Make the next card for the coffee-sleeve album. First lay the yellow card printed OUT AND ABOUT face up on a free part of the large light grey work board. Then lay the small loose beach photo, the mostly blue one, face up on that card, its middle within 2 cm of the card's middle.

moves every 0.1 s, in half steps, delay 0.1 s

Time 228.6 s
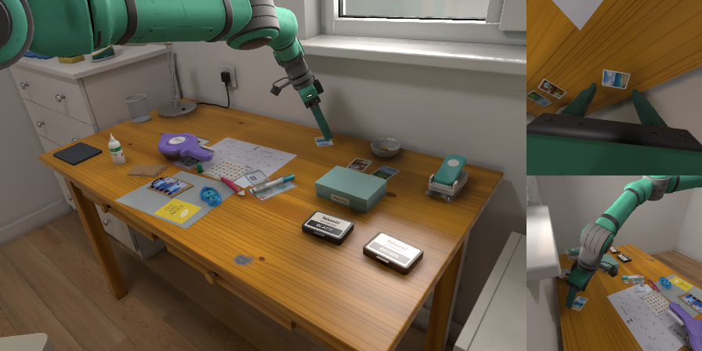C531 R537633536537593503494499600084e489529448

R499520494
R499526494
R501522496
R500520497
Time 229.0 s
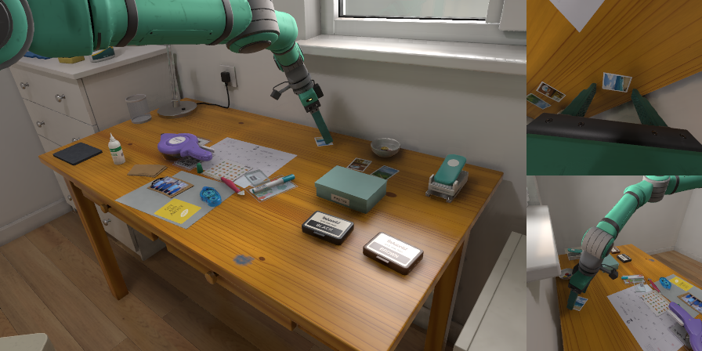C531 R537637535537593503494499600084e489532448

R498516499500500500497
R501512498500500500508
R501510498
R505510496500502500497
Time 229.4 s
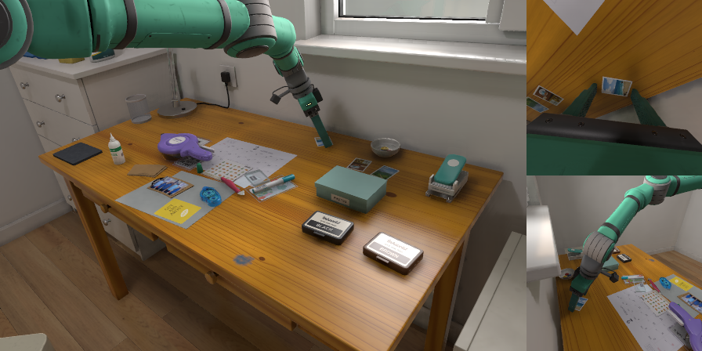C531 R536639536537593503494499600081e488533449

hold
hold
hold
R505510496500500497497
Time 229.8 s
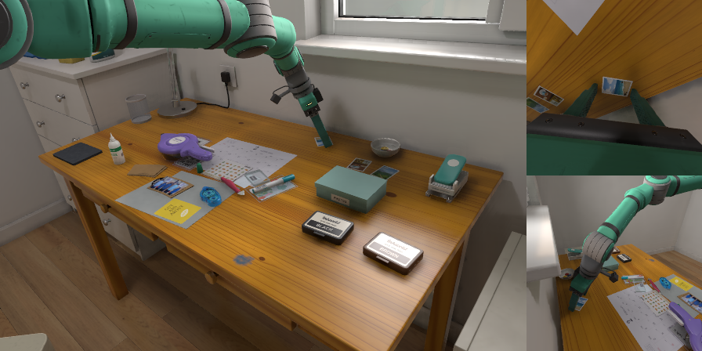C531 R536639535537593503494499600078e488533449

R504510498
R504510498501500498497
R504510498500500500500
R504510498500500500497
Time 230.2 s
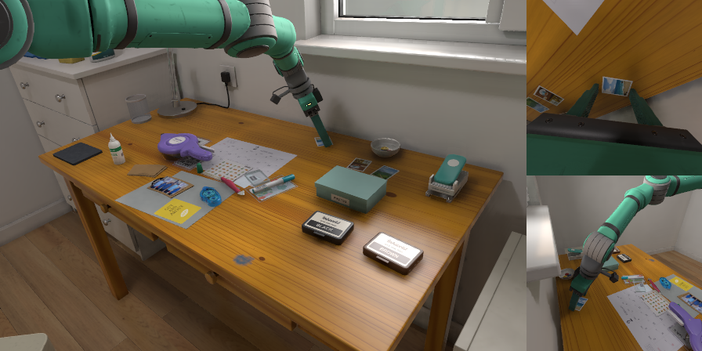C531 R536639535537593503494499600073e488533449

hold
R504510495500500500497
hold
R504510495500500500497
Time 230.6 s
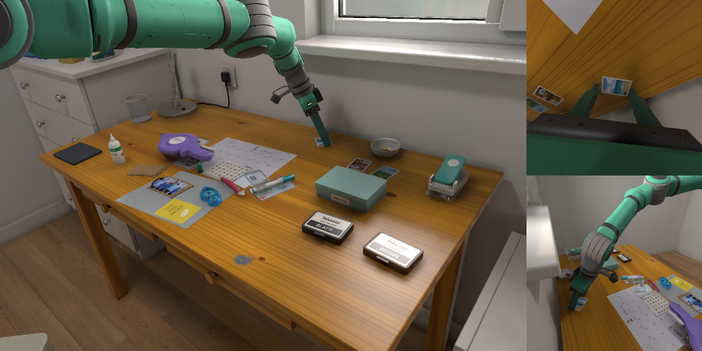C531 R536639536537593503494499600068e488533449

hold
R501510496500500500497
hold
hold
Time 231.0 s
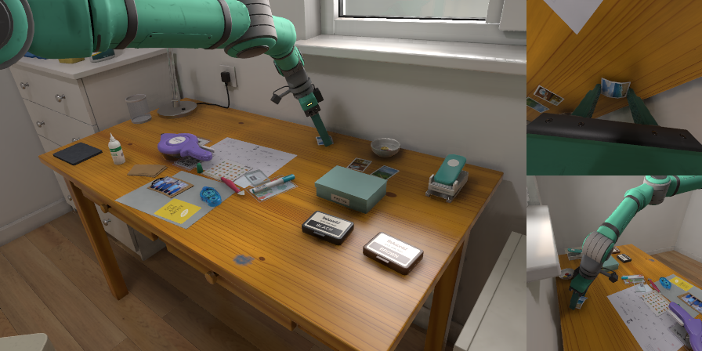C531 R537639535537593503494499600061e488533449

R501510498
hold
hold
hold
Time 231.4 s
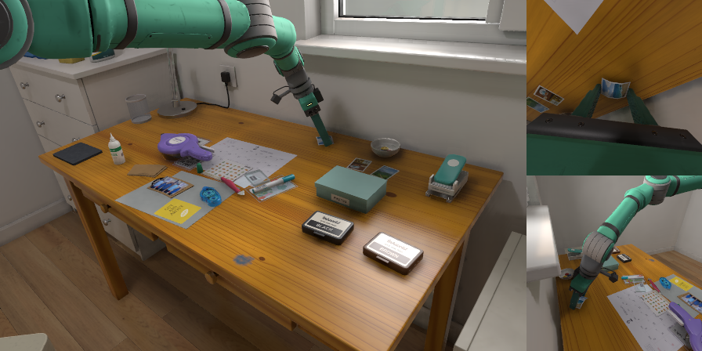C531 R537639535537593503494499600062e488533449

hold
R503510487500504503500
R503508472501510506500
R502508454500516510500
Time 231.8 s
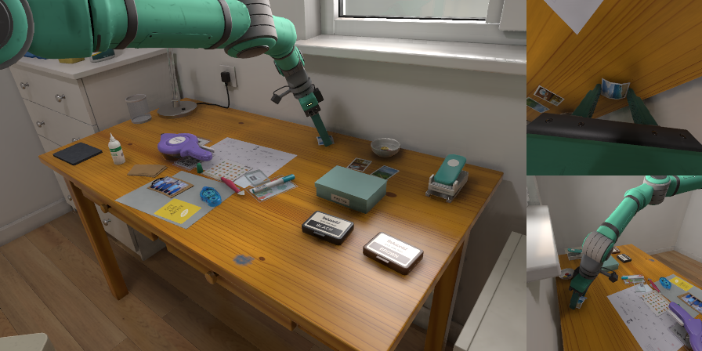C531 R537639534536593502497499600061e489532447

R499508446499520514500
R498508443501522518500
R497508448503524520500
R496508449501524518500
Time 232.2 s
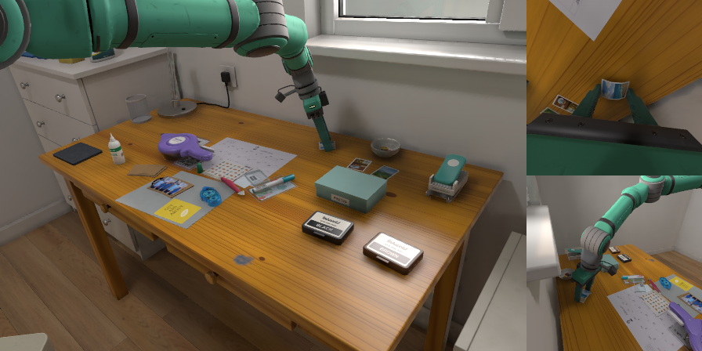C531 R536639523526597498512499599061e496531439

R494510452501524518500
R490510457501526518500
R486510462503528520500
R480510467506528522500
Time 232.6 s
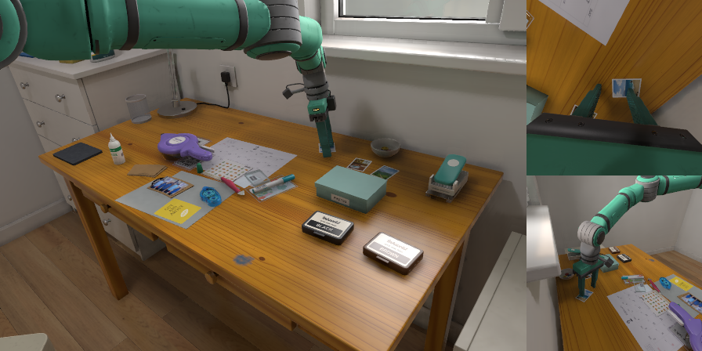C531 R535640515512599497530499595061e500532431

R475510473507528520500
R469510484505518514500
R468508496501506506500
R473502502
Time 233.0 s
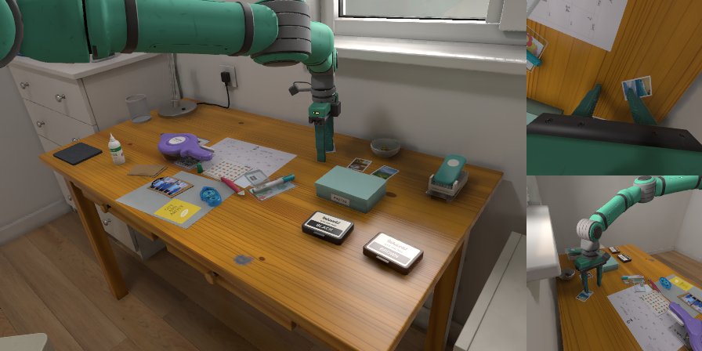C531 R531640510501600500545499589062e503533425

R488494503
R497482500
R502470501
R503464500
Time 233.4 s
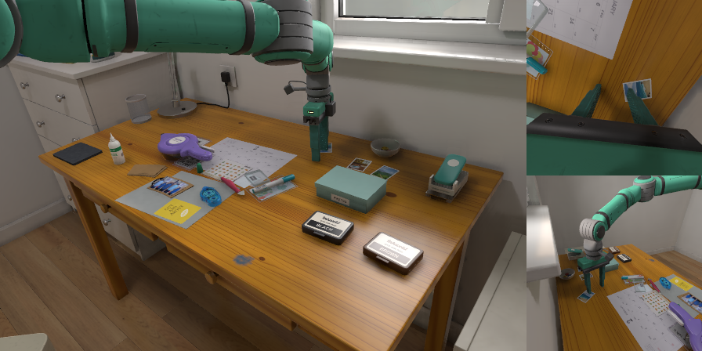C531 R528638511500600500545500589062e504531424

R500468500
R500480500
R500492500
hold
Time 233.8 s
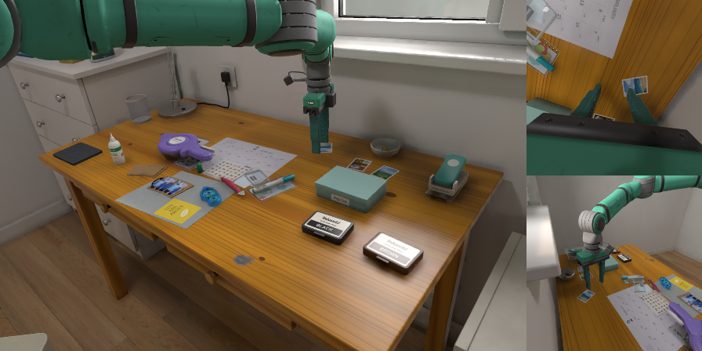C531 R528632511500600500545500589062e505528423

hold
R502502504500516500500
R503502510500530500505
R505502514500536500500
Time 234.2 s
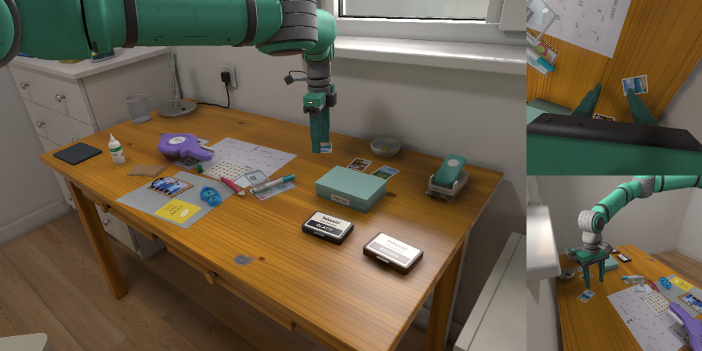C531 R528633512500600500552500586062e504529425

R505502514500536500503
R509502512500538500500
R509502512500538500500
R505502514500536500500
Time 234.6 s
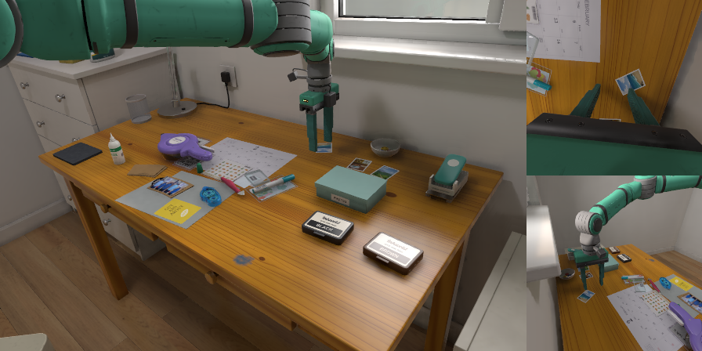C531 R530633514500600500574500568065e503530428

R503504515500534500500
R502504514501536498500
R502502514501536498503
R505502514500536500500
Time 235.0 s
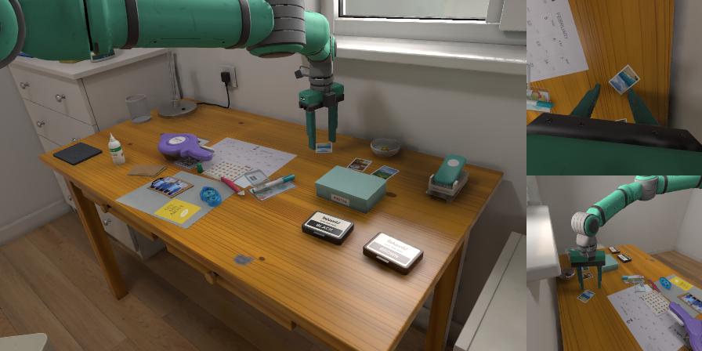C531 R530634518500600500589500545066e501531432

R505502514500536500500
R505502514500536500500
R506502512500536500500
R505504514500536500500
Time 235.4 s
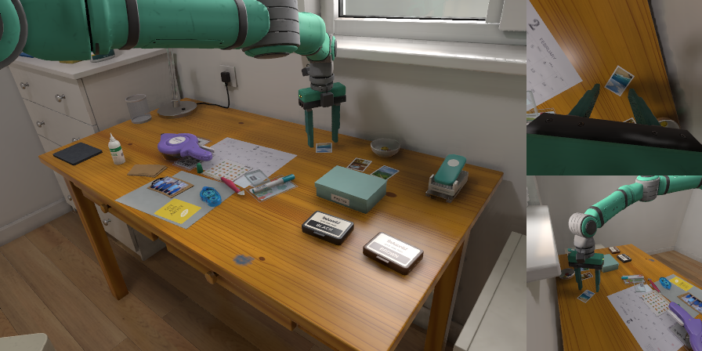C531 R532634520500600500598500519068e498532436

R505502514498536499500
R505502514498536499500
R503502512501532498500
R504502505501520498500
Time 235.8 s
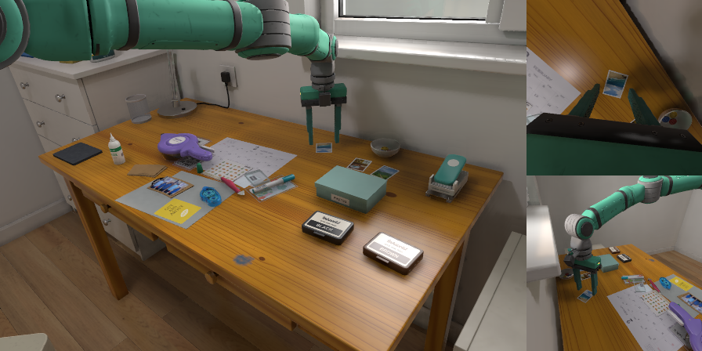C531 R533635524500600499600500492068e494533441

hold
hold
hold
R499508502500500500497
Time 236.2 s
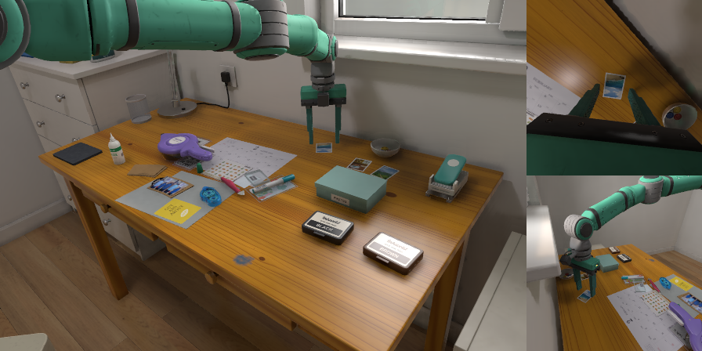C531 R533635524500600500599500487068e494533441

R496514502500502500496
R494518501500502500497
R498518499500502500500
R497518500
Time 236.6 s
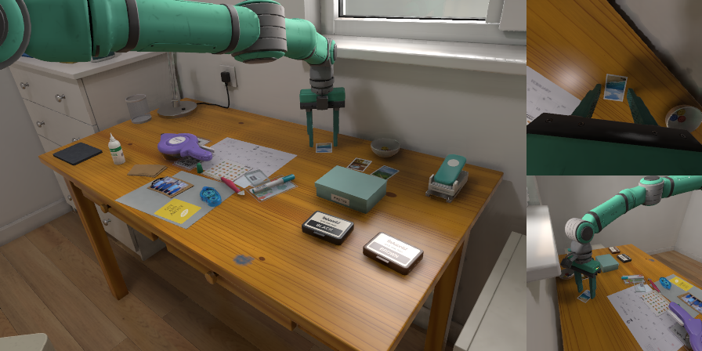C531 R532639524500600500599500485062e493536442

R499514502500502500497
R500510500
R501508498
R501510498500498500497
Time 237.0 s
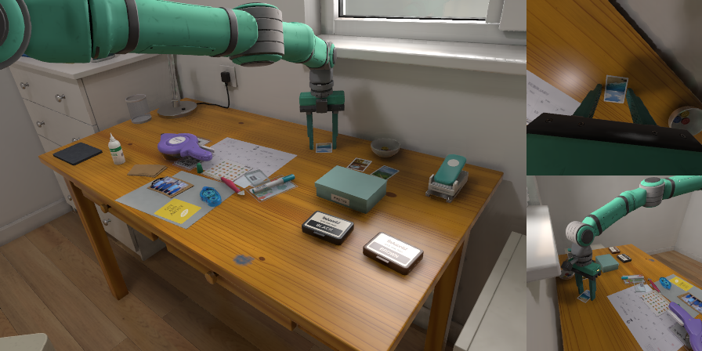C531 R532640524500600500599500484058e492537443

hold
R498510499500500500497
hold
R498510499500500500497
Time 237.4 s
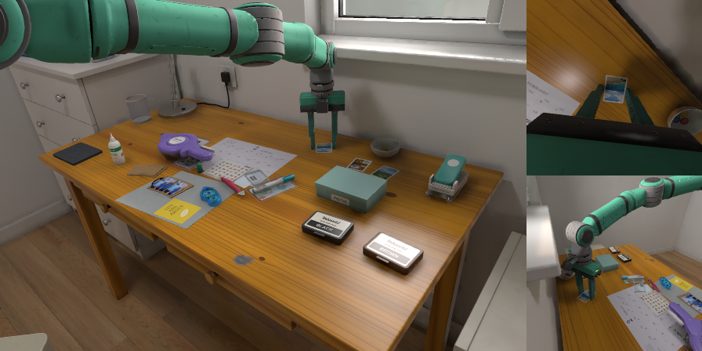C531 R532640524500600500599500485053e492537443

hold
R496510499500500500497
hold
R497510498
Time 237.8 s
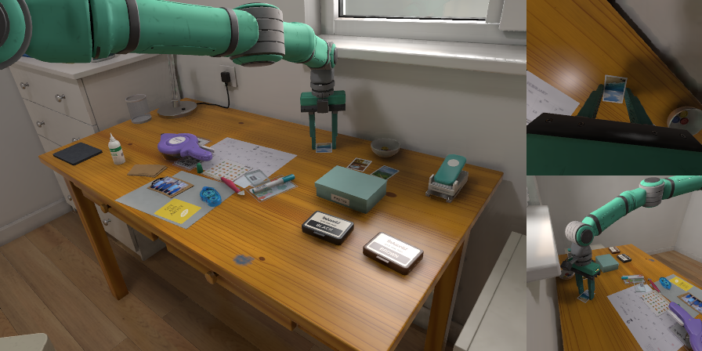C531 R533640524500600500599500485050e492537442

R495510481
R493510467
R494510488
R499510517
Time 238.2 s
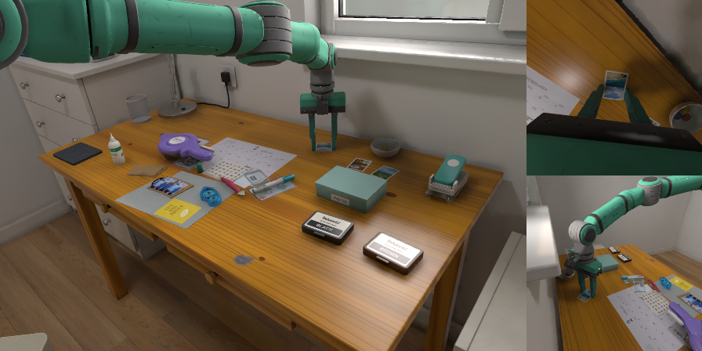C531 R532640521500600500599500484048e495536438

R502510524500500500497
R496510512
R496510505
R499510502
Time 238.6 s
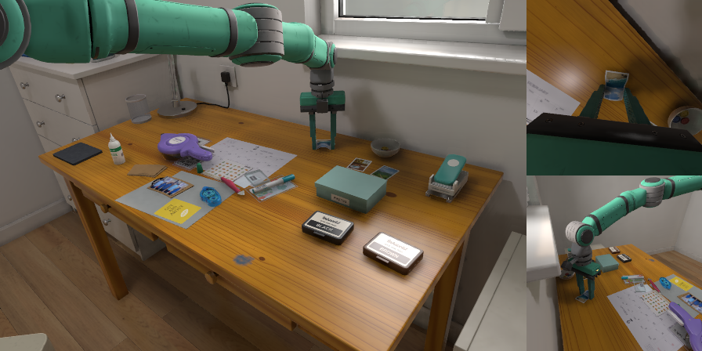C531 R532640524500600500599500485045e491537443

hold
R500510500
R500510500500500500505
hold
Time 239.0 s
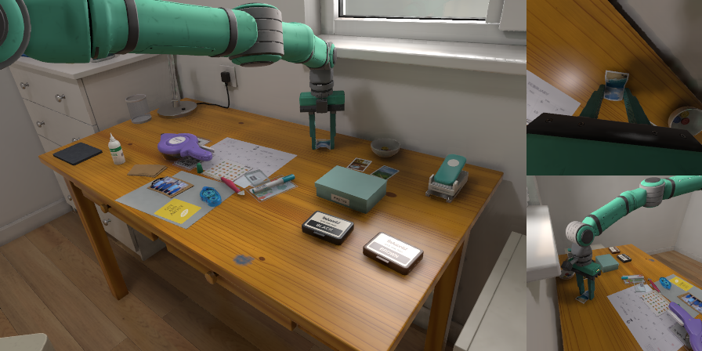C531 R532640524500600500599500484050e492537443

R498510499500498500497
hold
R500510497500500500500
R499510494500500500496
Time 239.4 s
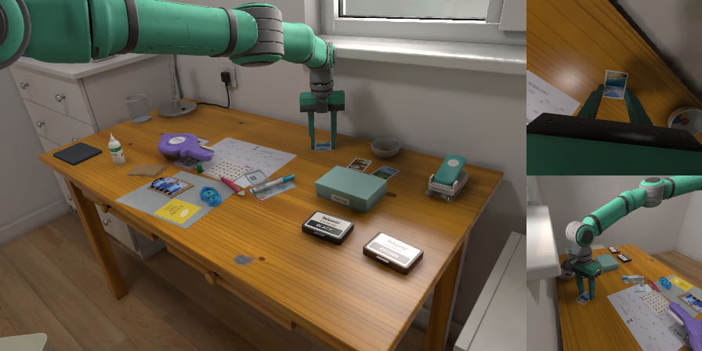C531 R532640524500600500599500485050e492537443

R497510480500500500508
R497510465
R497512468
R497512480
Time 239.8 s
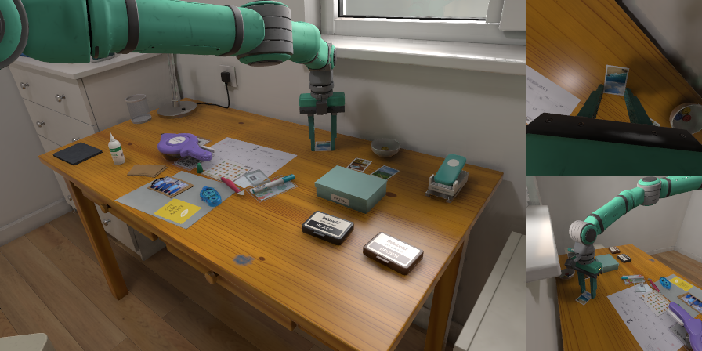C531 R531640521501600501599500485050e497535436

hold
hold
hold
hold
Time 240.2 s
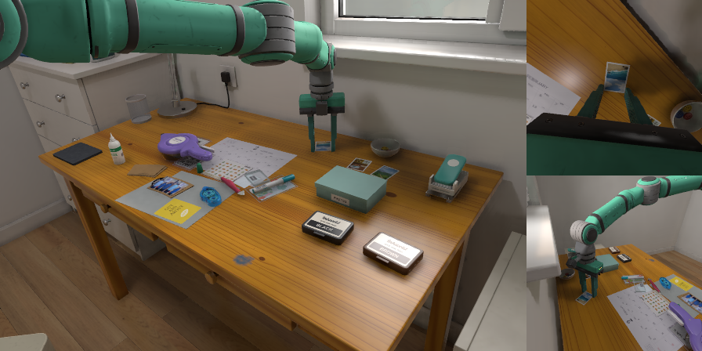C531 R531640520500600500599500485050e497535436

R503510515
R507508530
R505508529
hold
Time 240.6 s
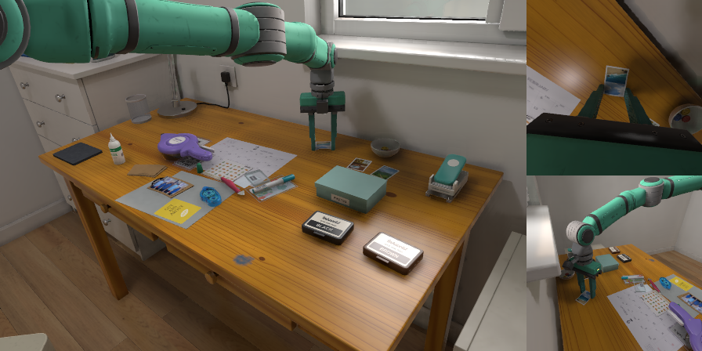C531 R532640524500600499599500485048e492537443

R501508506500500500497
hold
R499508502
hold
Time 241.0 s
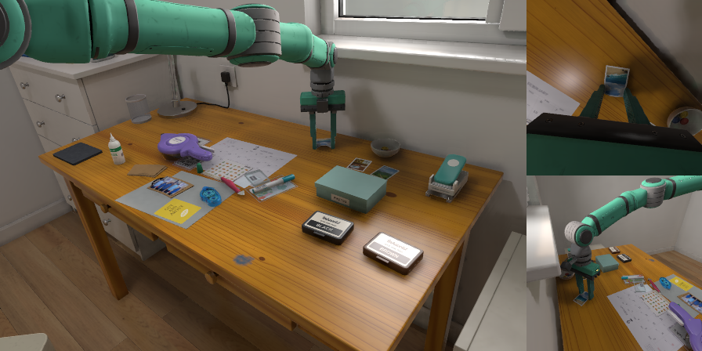C531 R532640525500600499599500485045e491537444

hold
R496508482
R493508470502500501505
R495502471500500500500
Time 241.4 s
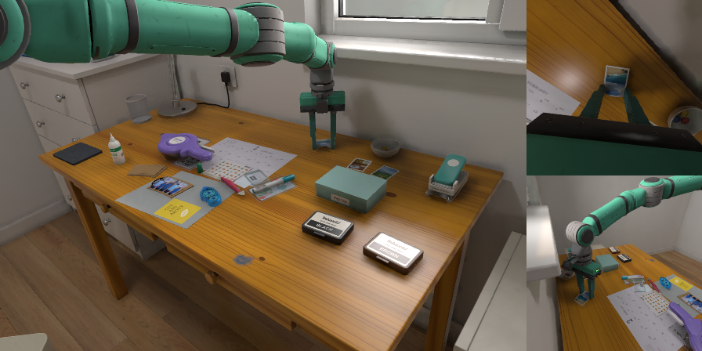C531 R532640522500600500599500485050e495536439

R498494483500500500497
R499482492
R502470497
R500466500
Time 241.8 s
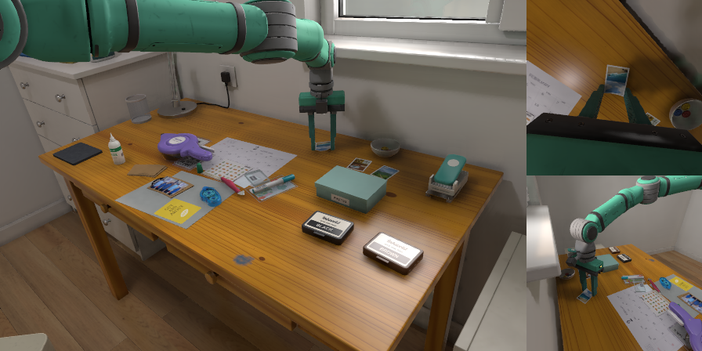C531 R531637520500600500599500485047e498533435

R500468500
R501480498
hold
R500500500
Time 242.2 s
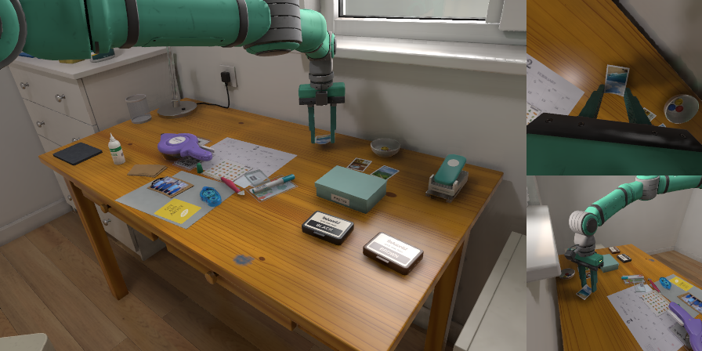C531 R531633520500600500599500485047e500530434

hold
hold
hold
R487496490
R473492482
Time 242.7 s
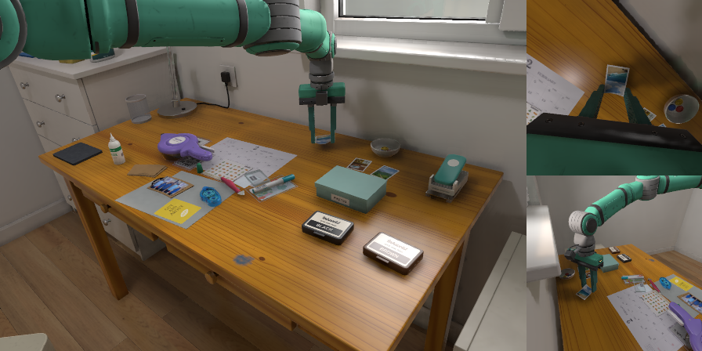C531 R531632520500600500599500485047e500530432

R459486471
R444482462
R434478455499500502500
R428476450
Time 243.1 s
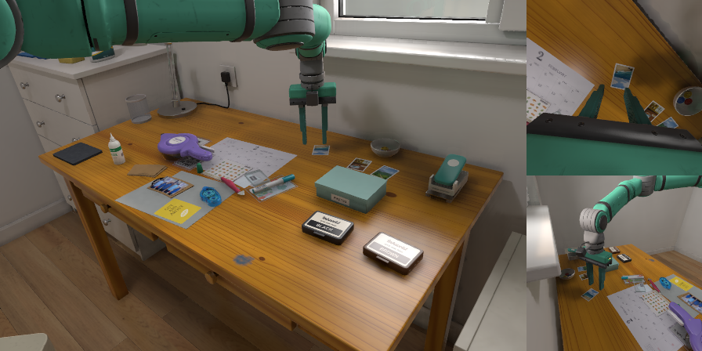C531 R521629513501600500599499485047e507524421

R424476444499504502500
R421476442499508502500
R420482444499510502500
R421486445499512502500
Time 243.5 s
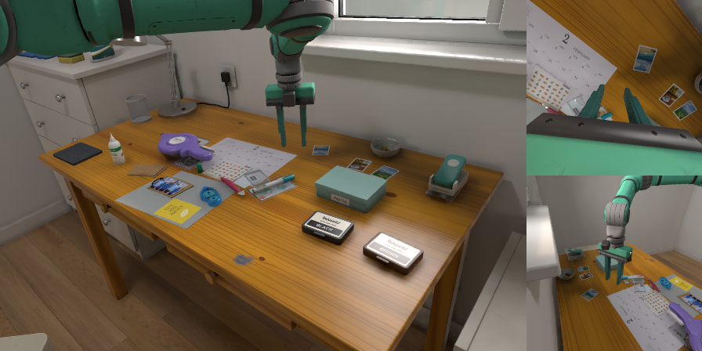C531 R504624502501600500598499481047e512516410

R417490444498514503500
R416492446499514502500e507494470
R416496446499514502500
R420496444499514502500
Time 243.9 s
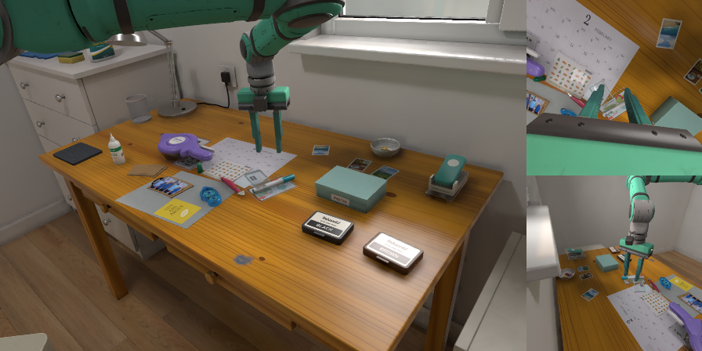C531 R486622490501600500596499471047e514514404

R420496444499512502500
R421498445499512502500
R420500444499514502500
R418500442499514502500
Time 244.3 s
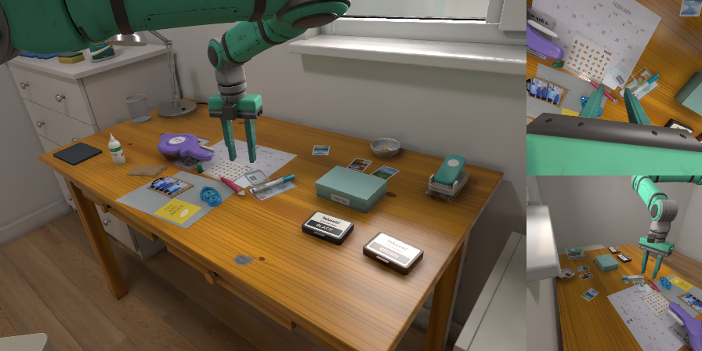C531 R469622478501600500592499462047e514514400

R417500444499512502500
R417500447499512502500
R419500448499514502500
R422500448499514502500
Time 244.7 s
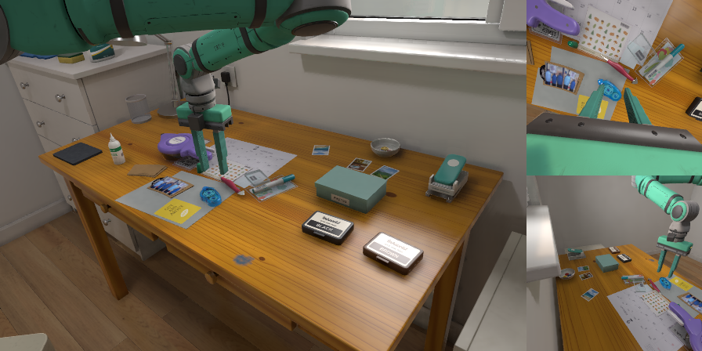C531 R451622466500600500588500453047e514518401

R423502446500512500500
R423506446500510500500
R432516448499506502500
R447526454e489540521
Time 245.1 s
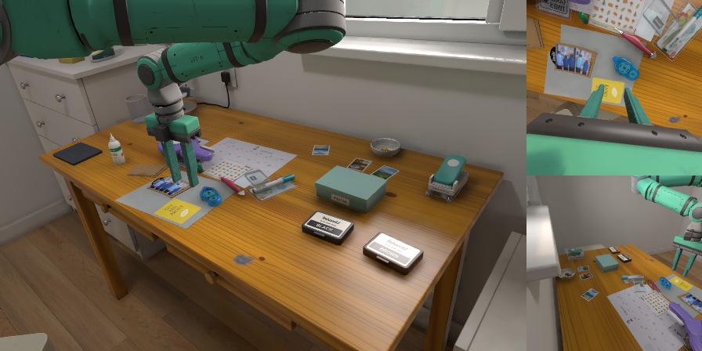C531 R434623455500600500584500445047e512526404

R464530468
R480528480500500500500
R493518490
hold
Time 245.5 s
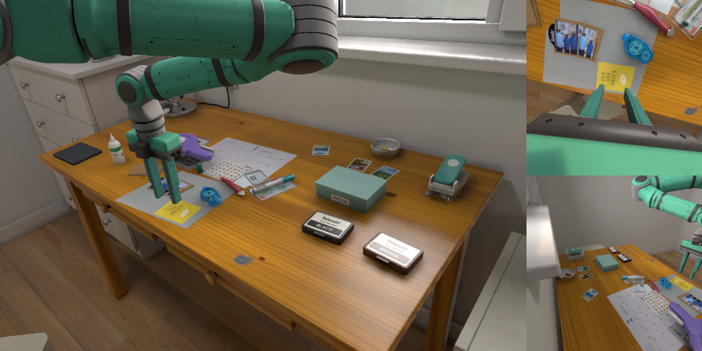C531 R427629449500600500583500445047e511532406

R500500500
hold
R503498502500500500504
R517496511
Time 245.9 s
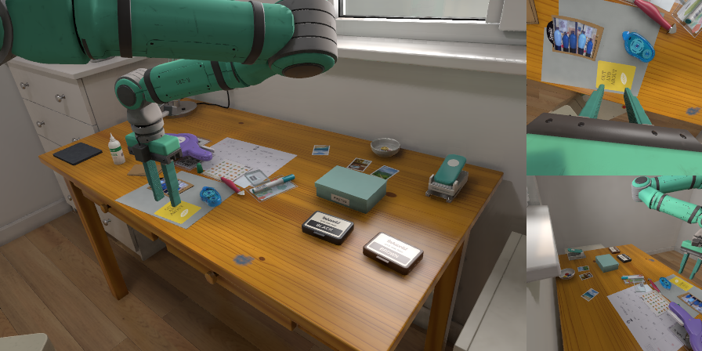C531 R427629449500600500584500445051e511532406

R533494523
R555490537
R572486550500498500503
R585486560500494500500
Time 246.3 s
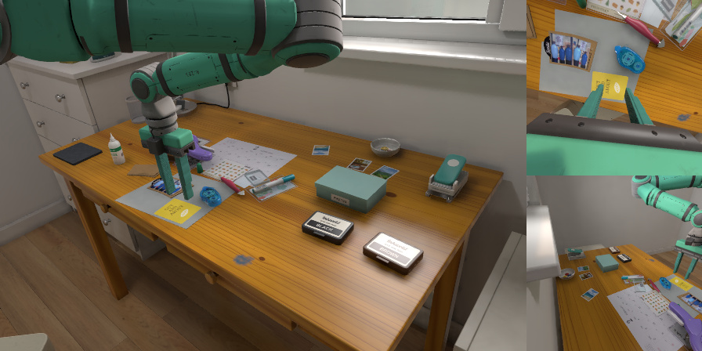C531 R438627456500600500584500446054e513525402

R590488564500490500500e509448489
R590492564500488500500
R586494566500488500505
R590500564500490500500
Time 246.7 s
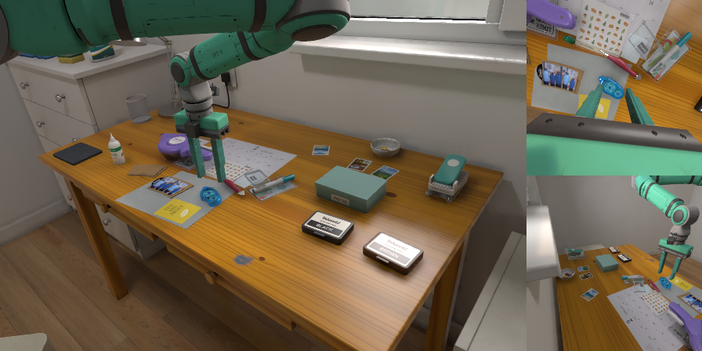C531 R457625470500600499588500453059e514516400

R591502565501490498503
R593502563501488498500
R593500563501488498503
R593500563503490500500
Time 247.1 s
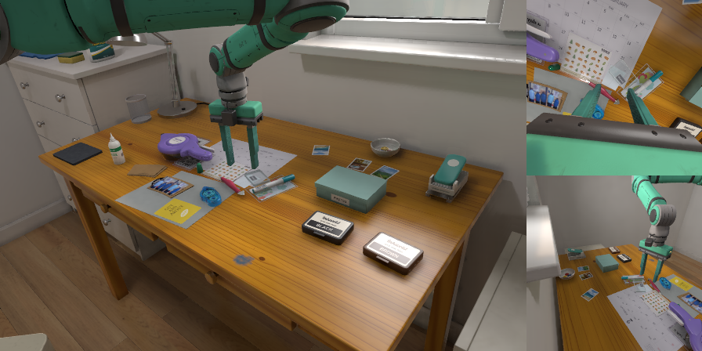C531 R478626483500600499592500460065e514515403

R590498566503490500503
R587500567501488498500
R585504567501488498500
R589510565501488498500
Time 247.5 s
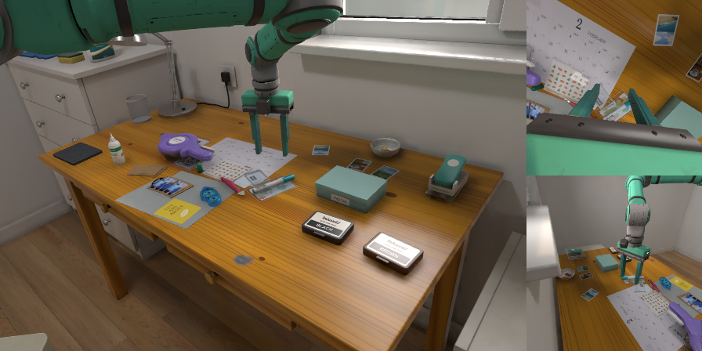C531 R497626497499600499595500468068e512517409

R590514564501488498500
R588518562501490498500
R587522561501492498500
R582528560
